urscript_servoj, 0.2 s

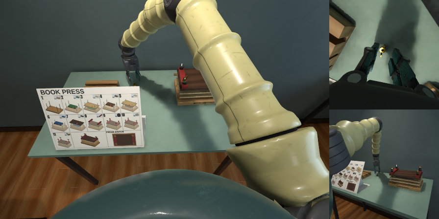R joints 110 -2 22 65 -27 -50 17, 921 -26 60, 0 -1 -100, 19 -98 1, 36. Torso joints 680. Head -14 52. Camera 124 -19 721, 60 -15 -78, -25 -97 0
servoj([1.9222, -0.0335, 0.3903, 1.1287, -0.4791, -0.8795, 0.3006])
rq_move(172)
set_torso([0.680])
set_head([-0.2512, 0.9021])

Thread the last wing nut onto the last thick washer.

servoj([1.9077, -0.0365, 0.3833, 1.1206, -0.4657, -0.8665, 0.2844])
set_torso([0.682])
